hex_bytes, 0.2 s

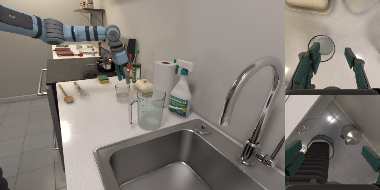R -129 204 -108, 0 100 0, -30 0 -95, 120. L -79 276 806, 21 96 17, 54 3 -84, 55. Camera 420, 2 41 91, 100 -5 0

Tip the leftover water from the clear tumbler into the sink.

8008008008008008000007DD7EE8AE80D7FA806945
